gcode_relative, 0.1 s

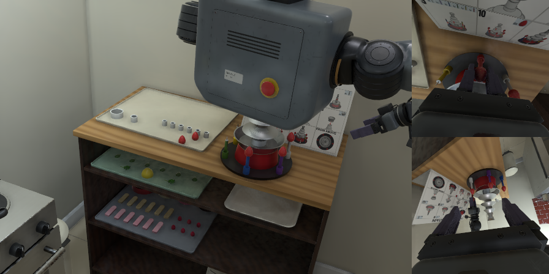R 376 -182 269, 7 76 -64, -100 9 0, 94. L 501 197 117, 0 0 -100, 20 -98 0, 28. Base. Camera -896 -429 861, 73 48 -49, 58 -81 7

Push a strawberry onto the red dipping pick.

T2 G91 G1 X-0.1 Y-0.4 Z-2.0 A0.0 B0.0 C0.0 S23.0
